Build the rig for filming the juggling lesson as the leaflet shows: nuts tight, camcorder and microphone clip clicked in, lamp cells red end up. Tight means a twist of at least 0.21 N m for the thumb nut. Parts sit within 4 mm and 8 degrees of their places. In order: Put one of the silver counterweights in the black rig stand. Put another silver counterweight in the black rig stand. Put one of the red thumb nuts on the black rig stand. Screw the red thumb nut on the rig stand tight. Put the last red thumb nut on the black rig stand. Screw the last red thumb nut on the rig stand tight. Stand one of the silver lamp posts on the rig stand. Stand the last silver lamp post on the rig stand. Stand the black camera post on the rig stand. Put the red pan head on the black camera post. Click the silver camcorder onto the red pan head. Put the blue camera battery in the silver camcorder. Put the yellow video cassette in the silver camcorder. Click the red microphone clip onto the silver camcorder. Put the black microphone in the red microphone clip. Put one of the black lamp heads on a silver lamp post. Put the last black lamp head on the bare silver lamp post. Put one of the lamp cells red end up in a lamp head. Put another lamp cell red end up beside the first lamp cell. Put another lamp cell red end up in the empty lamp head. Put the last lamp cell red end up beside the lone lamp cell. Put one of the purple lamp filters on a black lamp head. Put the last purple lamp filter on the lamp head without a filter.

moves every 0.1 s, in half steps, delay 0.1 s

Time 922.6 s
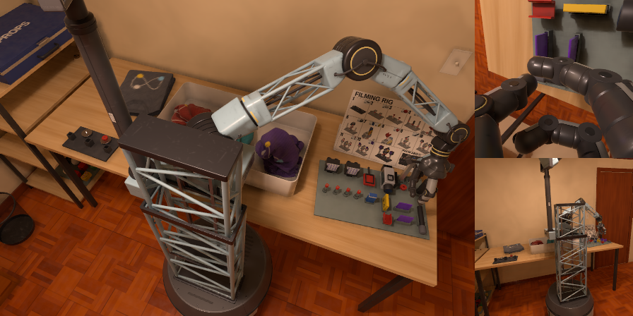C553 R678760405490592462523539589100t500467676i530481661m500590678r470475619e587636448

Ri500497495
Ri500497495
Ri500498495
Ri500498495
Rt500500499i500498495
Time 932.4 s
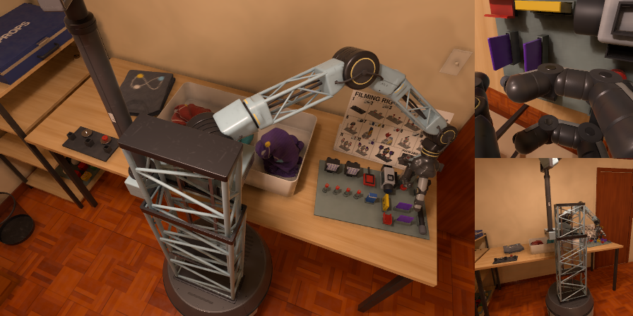C553 R680775416490592462523539589152t500407675i530475619m500590678r470475619e590648452

R499506497
R501506498
R502506501
R500500500m500500501
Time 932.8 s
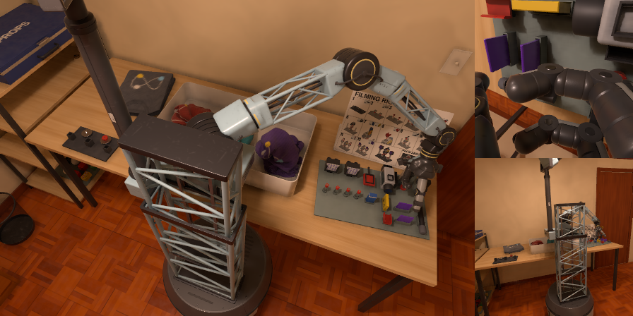C553 R680776416490592462523539589152t500407675i530475619m500591678r470475619e591649451

hold
Rm500498502
Rm500497502
Rm500496501
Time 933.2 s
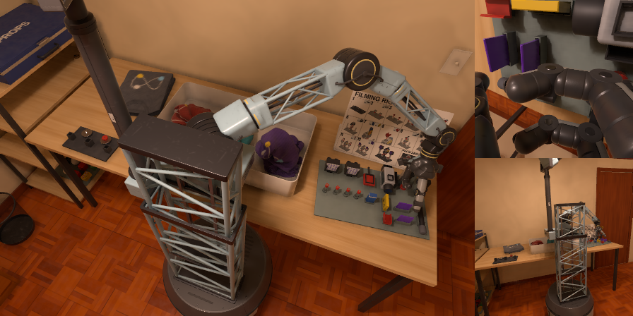C553 R680776416490592463523539589152t500407675i530475619m500591678r470475619e591648451

Rm500499499
Rm500504497
Rm500505497
Rm500505497
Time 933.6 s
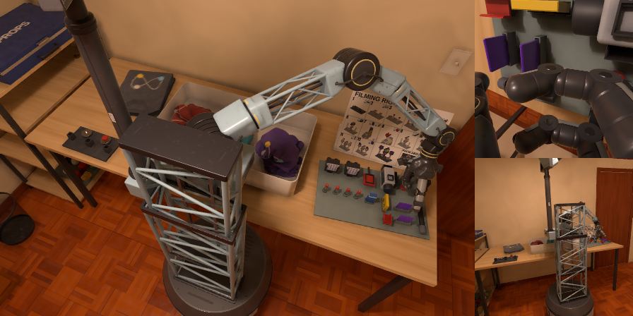C553 R680776416490592463523539589152t500407675i530475619m500590678r470475619e591648451

Rm500502499
Rm500499501
Rm500497502
Rm500495503
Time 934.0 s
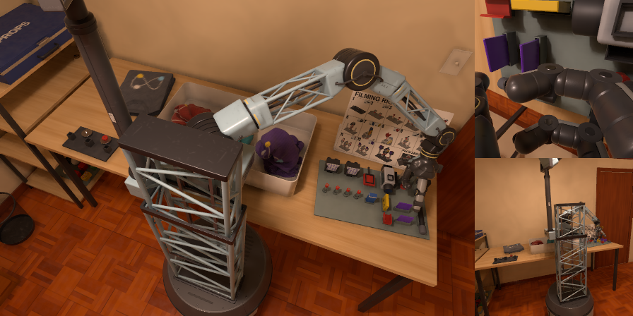C553 R680776416490592462523539589152t500407675i530475619m500594676r470475619e591649451

Rm500493504
Rm500492504
hold
Rm500497501
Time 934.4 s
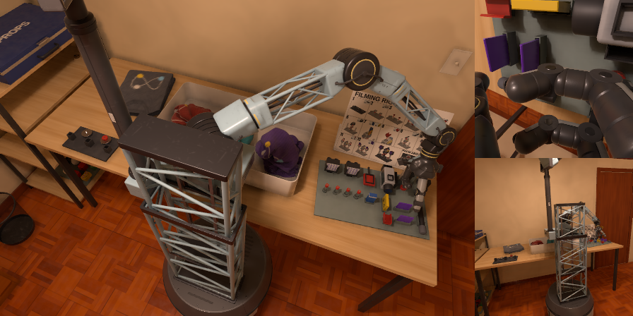C553 R680776416490592463523539589152t500407675i530475619m500588680r470475619e590648451

Rm500502498
Rm500506496
Rm500507496
R499500497m500510495
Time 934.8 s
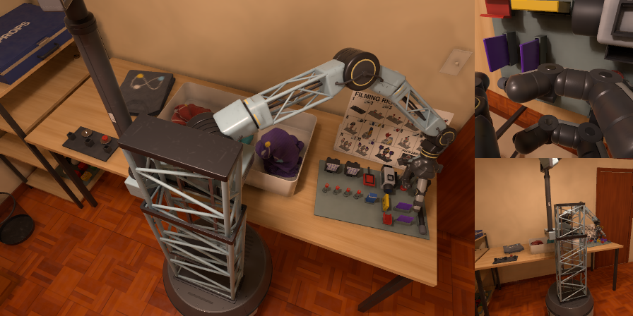C553 R680776416490592463523539589152t500407675i530475619m500588679r470475619e591648451

R499500493
R497500488m500501500
R497500483m500496503
R496500480m500491505
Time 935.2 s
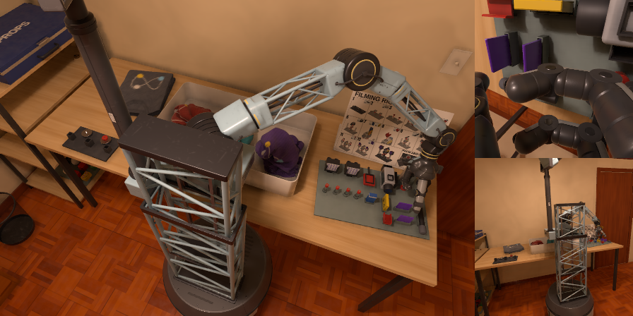C553 R680776415490592462523539589152t500407675i530475619m500597674r470475619e591648451

R498502481m500490505
R498502481m500488505
R498502481m500488505
R499500479m500491503
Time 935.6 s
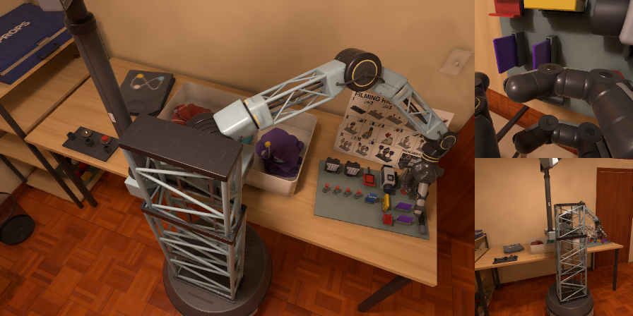C553 R679776411491592463523538590152t500407675i530475619m500589679r470475619e591647449

R499502479m500499500
R499502479m500507496
R499502479m500512495
R501500480m500514494
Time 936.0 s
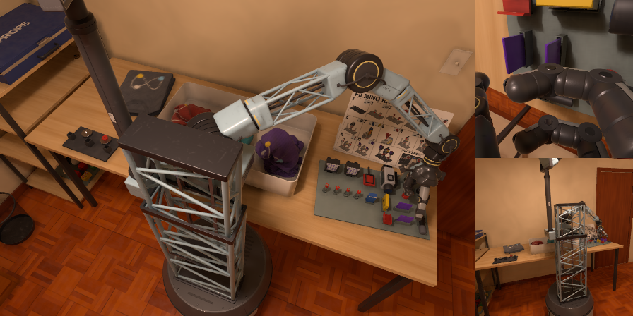C553 R679776407490592463523538590152t500407675i530475619m500585680r470475619e591647447

R501500480m500514494
R501500480m500507496
R501500480m500497501
R500500482m500494503
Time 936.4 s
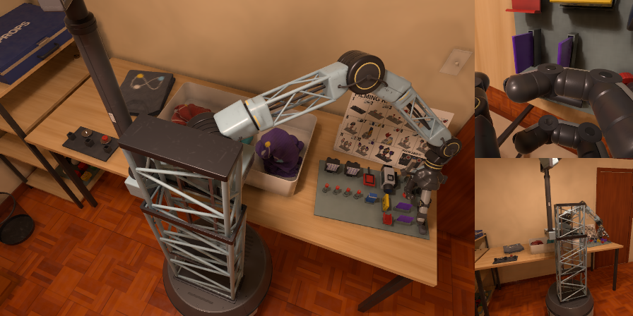C553 R679776403490592463523539589152t500407675i530475619m500602673r470475619e592647445

R499500484
R499502488
hold
hold
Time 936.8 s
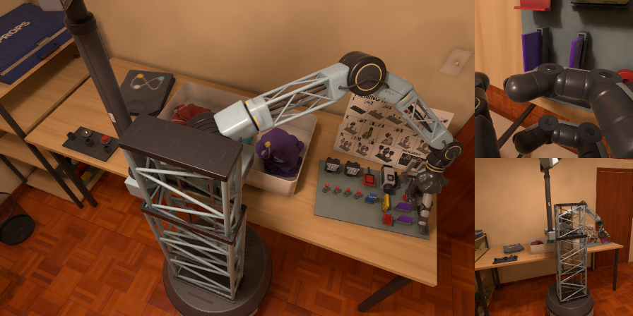C553 R679776400490592463523538590152t500407675i530475619m500598675r470475619e592646443

hold
R500496500
R499490497
R498480499
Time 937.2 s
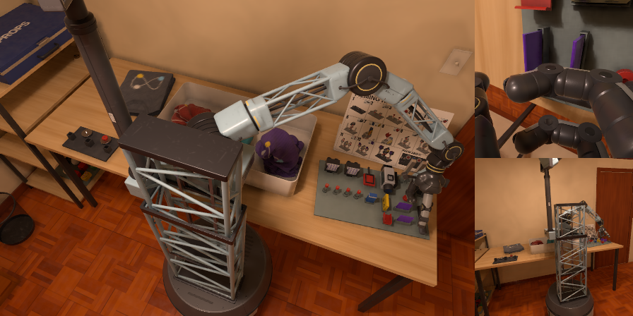C553 R679776399490592463523538590152t500407675i530475619m500597675r470475619e592646443

R500472500
R501468503
R500470500
R500480500
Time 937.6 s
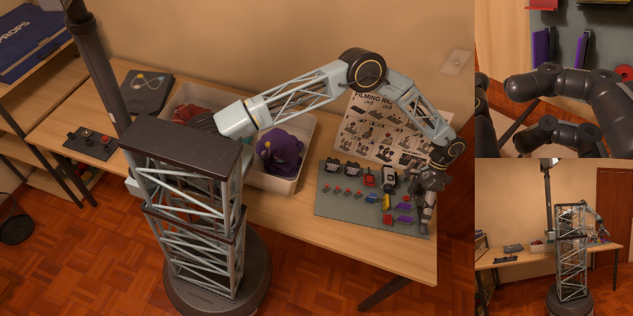C553 R679771399490592462523539589152t500407675i530475619m500596676r470475619e591643443

hold
hold
hold
Rt500496498i500505510m500498500
Rt500493496i500506511m500487505
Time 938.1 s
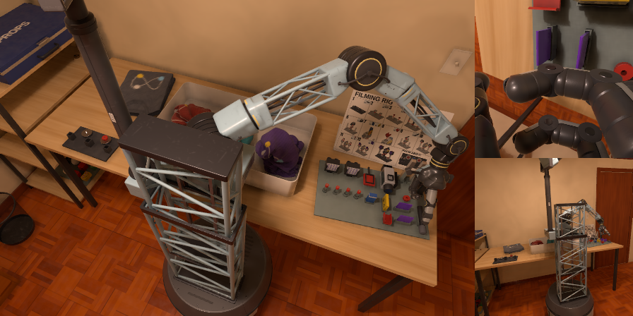C553 R679769399490592462523539589152t500407675i530475619m500596676r470475619e591642443

Rt500512505i500506511m500482506
Rt500518508i500507511m500482506
Rt500518508i500508511m500482505
Rt500512505i500508511m500482504
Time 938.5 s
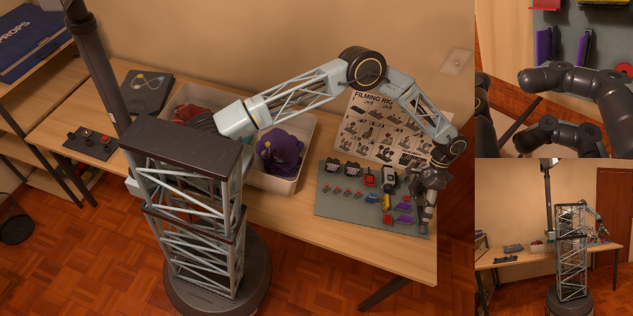C553 R679769399490592462523539589143t500413678i530482632m500579681r470475619e591642443

Rt500509502i500509510m500481503
Rt500508501i500510510m500483501
Rt500509501i500511510m500488500
Rt500511501i500511509m500491500
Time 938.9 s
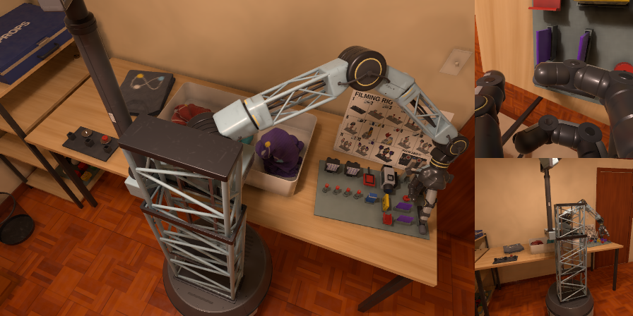C553 R679769399490592462523539589108t500426683i530493646m500557685r470475619e591642443

Rt500512501i500512509m500492499
Rt500512500i500512508m500493499
Rt500511499i500510507m500494498
R499500502502494501500t500511498i500507506m500495498
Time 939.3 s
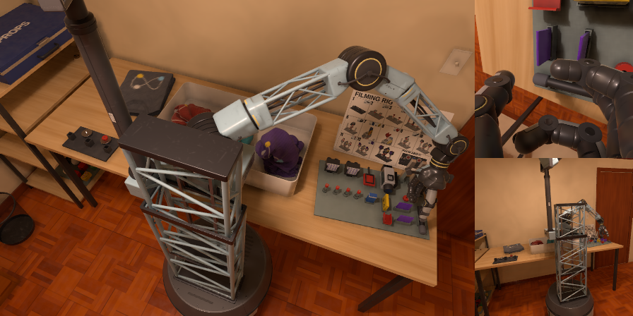C553 R679769399490592462523539589084t500439684i530507658m500546685r470475619e591642443

R498500504504488502500t500511498i500505505m500495498
R498500508505478504500t500512497i500504504m500494498
R501500512505472504500t500512497i500504504m500494498
R504500515506466505500t500512496i500504504m500495498
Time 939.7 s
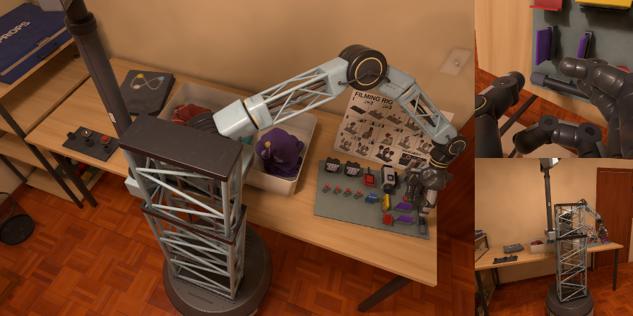C553 R679769400492593463514538592063t500452681i530515665m500539682r470475619e590640442

R504500515509464504500t500511495i500504504m500495497
R502500514509462504500i500504504m500495497
R502500514509462504500t500504498i500504504
R501502516508464506500i500504504
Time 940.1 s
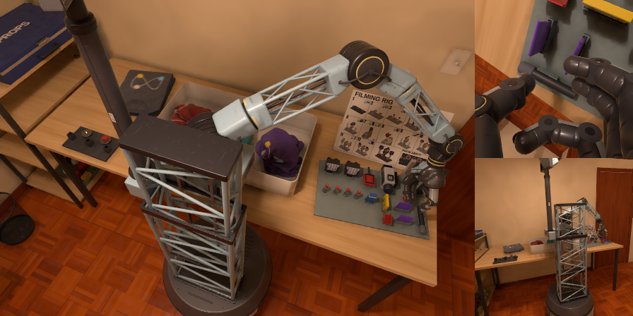C553 R680769403498594467490533594042t500466676i530520670m500532679r470475619e589635439

R502500514508464506500i500504504
R502502514508464506500i500505503
R501502516510462507500i500505503
R500502513511462505500i500505503
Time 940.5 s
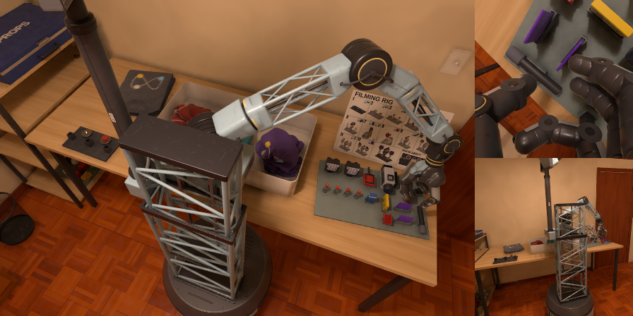C553 R681770406501596472464527589040t500467676i530525675m500530678r470475619e589632434

R502500514511464505500
R501500516509464504500
R503502517508464506500
R504502515508462506500
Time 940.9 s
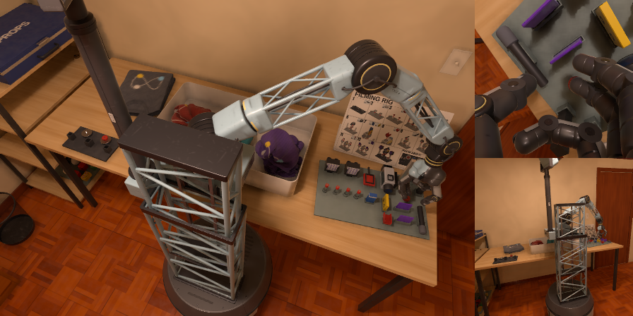C553 R681770410504598479440519578040t500467676i530530678m500530678r470475619e589629427

R505502513508462506500
R503502512509464504500
R502502514511464505500e503500466
R502502514510464507500
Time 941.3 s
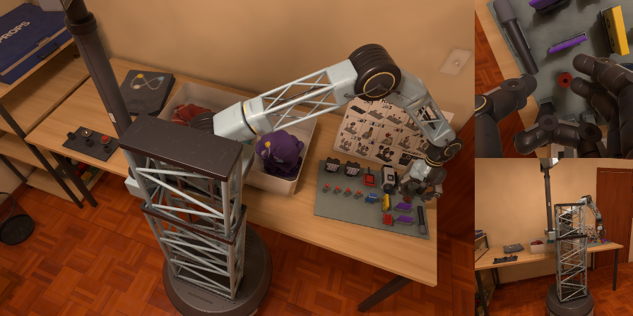C553 R682771413505599485421513560040t500467676i530530678m500530678r470475619e589629419

R502502514508462506500
R502502514509462504500
R502502514511464505500
R502502514508466506500
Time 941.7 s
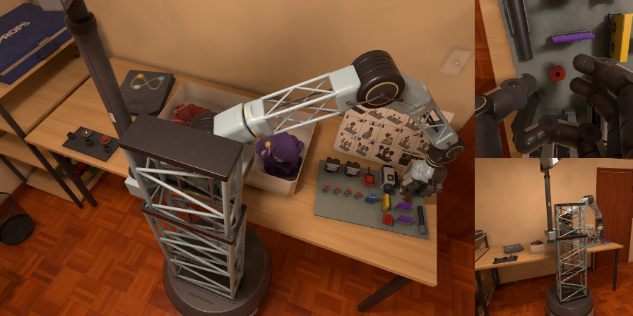C553 R682771416503600493407506537040t500467676i530530678m500530678r470475619e590630413

R502502514508468506500
R504500511507476503500
R502498505505484503500e504510473
R501500503502492501500
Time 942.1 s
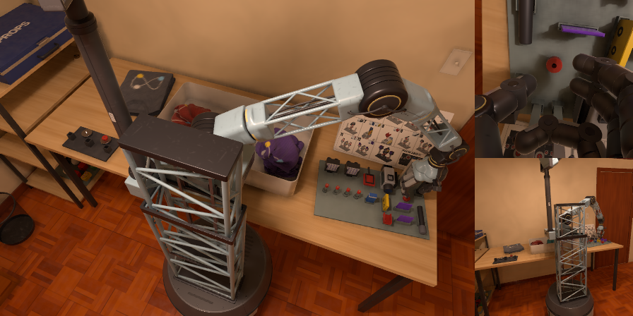C553 R683771419501600499401501516040t500467676i530530678m500530678r470475619e591632407

hold
hold
hold
hold
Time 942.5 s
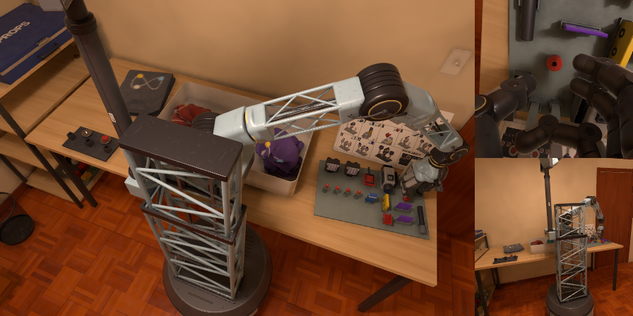C553 R683771419500600499401500512040t500467676i530530678m500530678r470475619e592633405

R498504499
R496508498
R497512496
R497512496502498501500
R496512498
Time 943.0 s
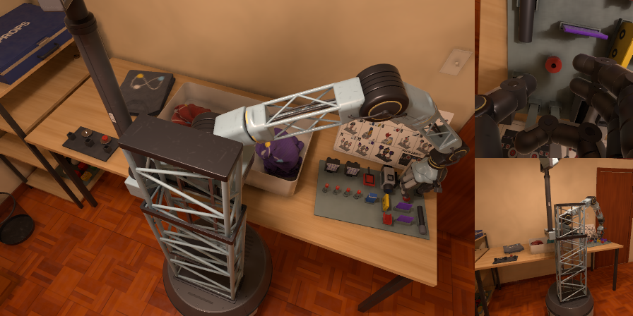C553 R683773419500600500401500513040t500467676i530530678m500530678r470475619e592633405

R498512499500500500500
R500510500
R499510502
R500510500
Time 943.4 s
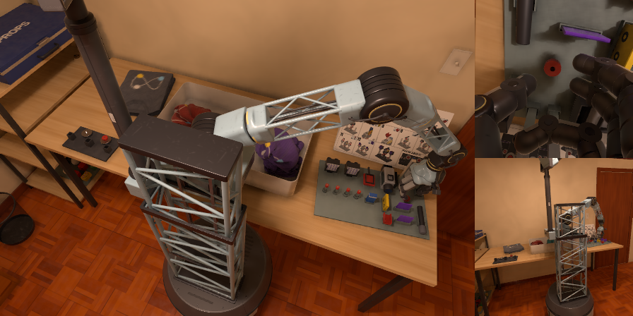C553 R682776419500600500401500512040t500467676i530530678m500530678r470475619e593635404

R500512500
R500512500
R500512500
R500512500
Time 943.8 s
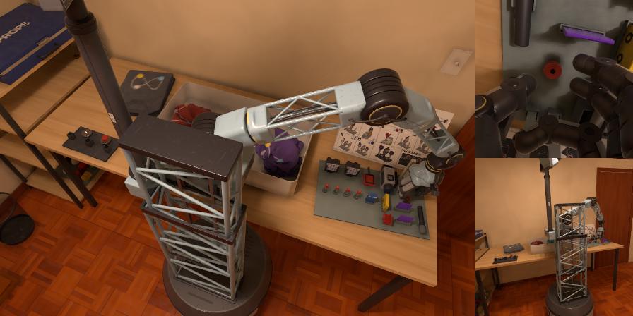C553 R683778419500600500401500512040t500467676i530530678m500530678r470475619e593637404

R500514500
R501514498
R501512498
R500510500
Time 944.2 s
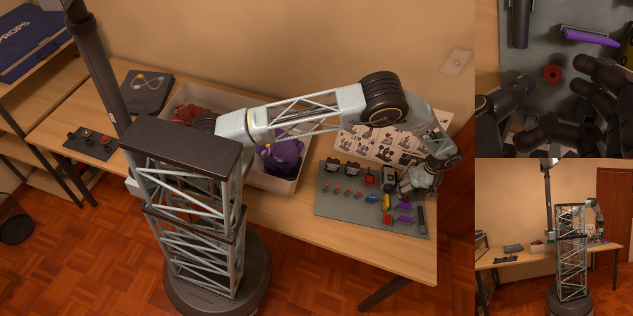C553 R683781419500600500401500512040t500467676i530530678m500530678r470475619e594639404

R498510499
R498512499
R500512500
R500512500
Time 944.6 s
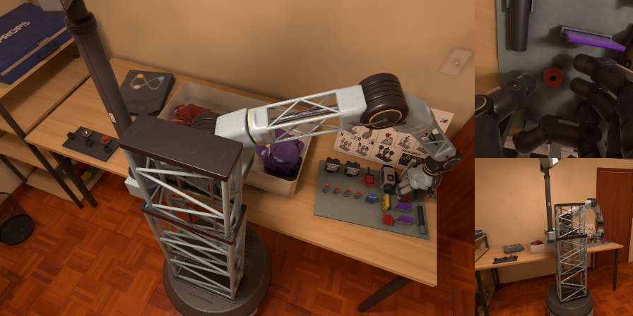C553 R683783418500600500401500512040t500467676i530530678m500530678r470475619e595640404

R499510502
R499510502
R499510502
R500510500
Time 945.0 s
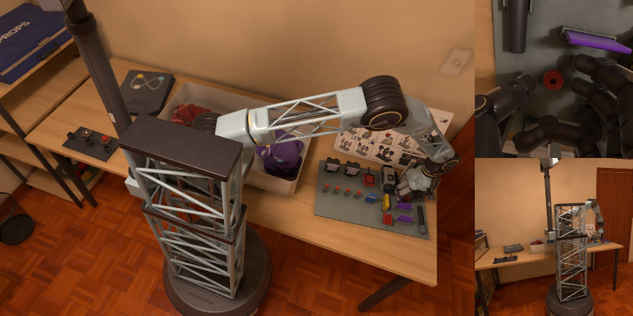C553 R683785419500600500401500512040t500467676i530530678m500530678r470475619e595642404

R498508499
R498508499
Re503506490
R500504500
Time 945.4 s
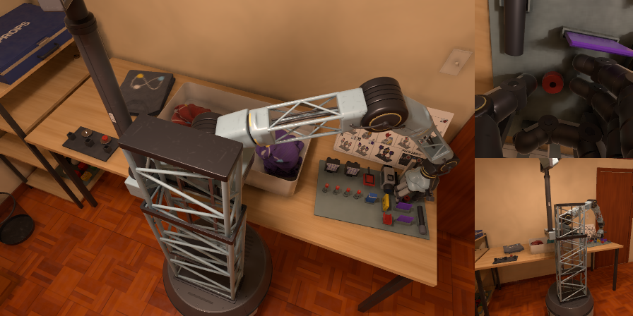C553 R682787419500600500401500512040t500467676i530530678m500530678r470475619e596643404

hold
hold
Rt500501500
hold
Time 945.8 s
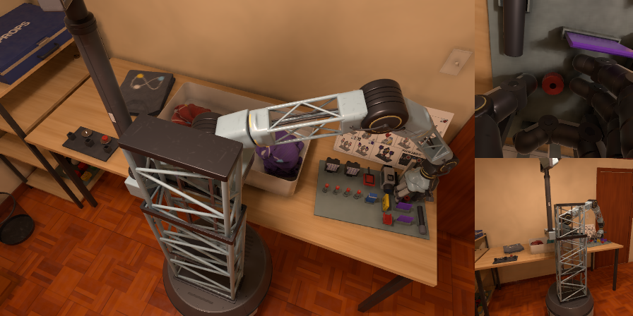C553 R683788419500600500401500512040t500467676i530530678m500530678r470475619e596644403

Rt500502500
R498502499
Ri500501501
R500500500
hold
Rt500499500i500502500
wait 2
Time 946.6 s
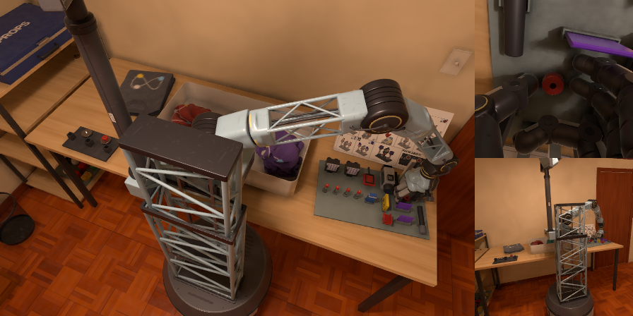C553 R683788419500600500401500512039t500468676i530531678m500530678r470475619e596644403

Rt500498500
hold
R497500501t500498500
hold
Ri500499500
Rt500501500
hold
Ri500499500
Rt500502500i500499500
Rt500503500
hold
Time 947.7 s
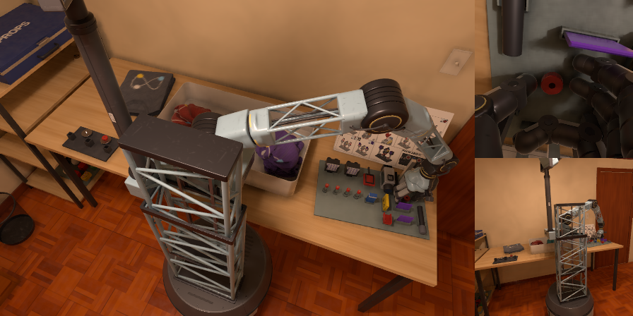C553 R682788419500600500401500512039t500468676i530530678m500530678r470475619e596643403

Rm500498500
Rm500497501
Rt500504501i500501500
Rm500497501
Rt500503501
Rm500497501
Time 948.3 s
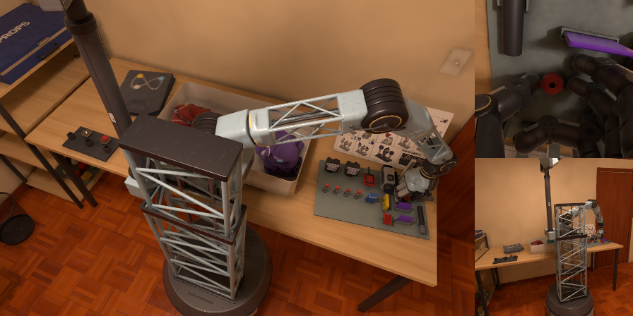C553 R682788419500600500401500512032t500472677i530531678m500527679r470475619e596643403

Rm500497500
Rm500496500
Rm500497500
hold
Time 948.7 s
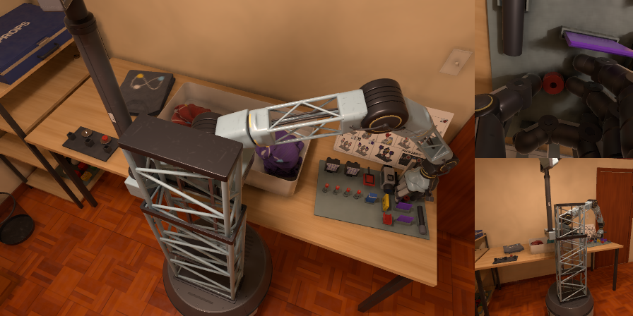C553 R682788419500600500401500512028t500473677i530531678m500524679r470475619e596643403

Rm500501500
hold
hold
Rt500499501m500501501
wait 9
R498502499
R498500499
hold
Rm500499500
hold
Rm500498500
Rt500503498m500494499
Rt500510498m500492498
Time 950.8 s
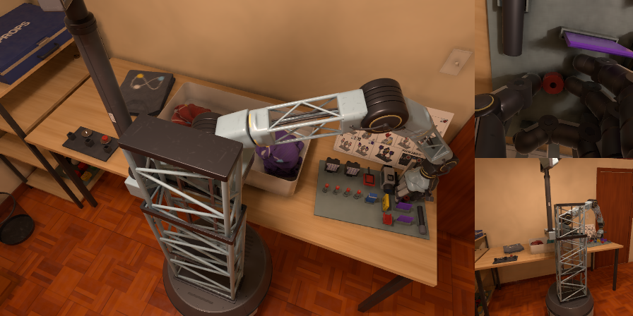C553 R682787419500600500401500512027t500473678i530531678m500523680r470475619e596643403

Rm500492498
hold
Rm500492497
hold
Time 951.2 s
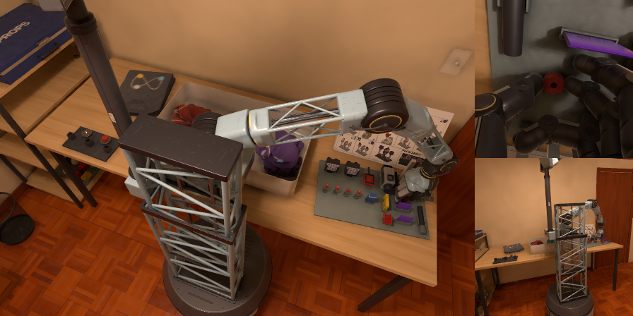C553 R682787419500600500401500512023t500476677i530531678m500522680r470475619e596643403

R500500500m500491497
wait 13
R500498500
R500496500
R500492500
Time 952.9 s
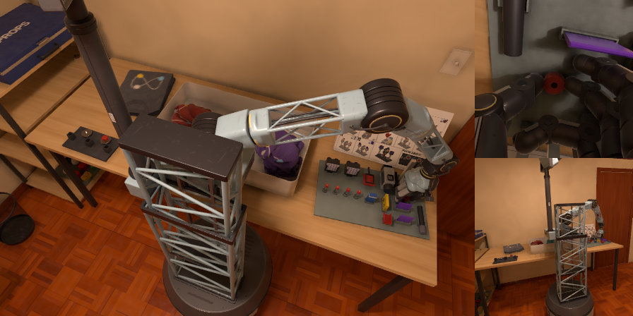C553 R682787419500600500401500512023t500476677i530531678m500522680r470475619e596643403

R500488500
R500482500
R500478500
R500474500
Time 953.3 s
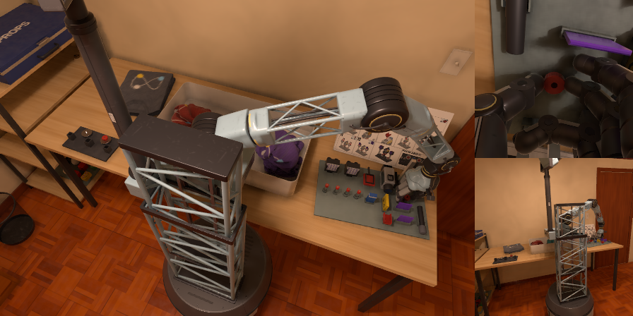C553 R682785419500600500401500512023t500476677i530531678m500522680r470475619e595642403

R499472502
R501464503
R501458503
R499454502
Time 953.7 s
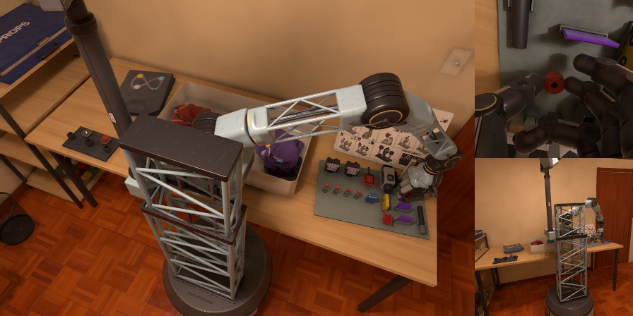C553 R682779419500600500401500512023t500476677i530531678m500522680r470475619e594638403

R497454501
R499452502
R499456502
R499472502
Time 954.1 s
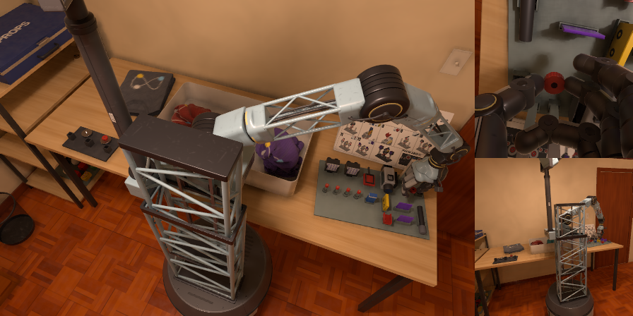C553 R682770419500600500401500512023t500476677i530531678m500522680r470475619e591632402

hold
R498500499
hold
hold
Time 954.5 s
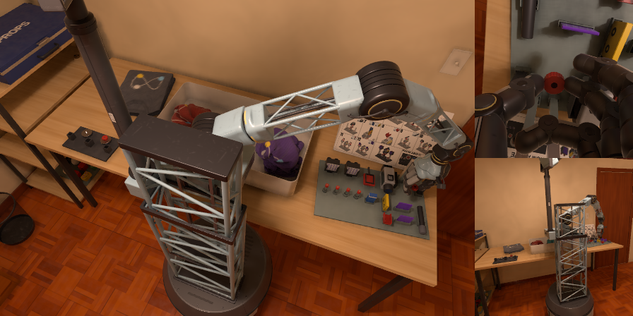C553 R682766419500600500401500512023t500476677i530531678m500522680r470475619e590630402

hold
R500482500
R500460500
R498430499
R490412502
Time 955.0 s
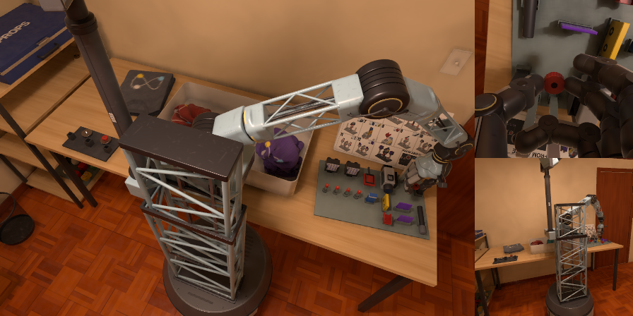C553 R682763419500600500401500512023t500476677i530531678m500522680r470475619e589627402

R467396522
R437396548
R394426578
R360466597
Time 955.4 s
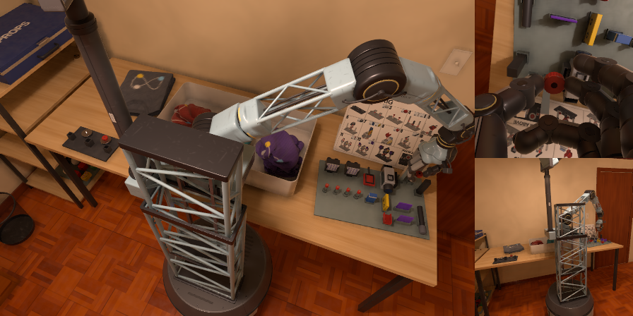C553 R676743423501600500401501512023t500476677i530531678m500522680r470475619e579612403

R337492615499510502500
R325498625499524502500
R320498627501532503500e412426582
R319496619501534503500
